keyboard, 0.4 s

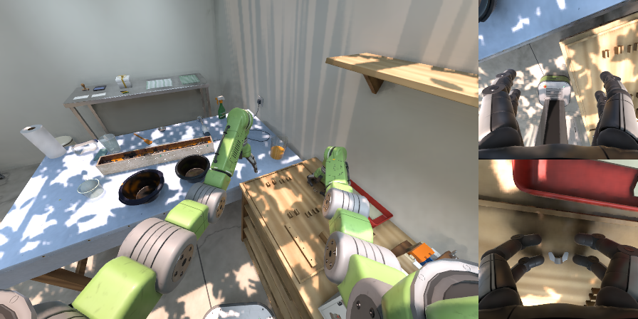R 435 722 532, 5 100 3, 54 0 -84, 44, tips 19 -30 131, 18 30 131, -18 30 131, -18 -30 131. L 2 545 518, 0 100 0, 100 0 6, 126, tips 18 74 147, 18 -74 147, -18 -74 147, -18 74 147. Base. Camera 733, 0 69 73, 100 0 0

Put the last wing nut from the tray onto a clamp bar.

R> f6
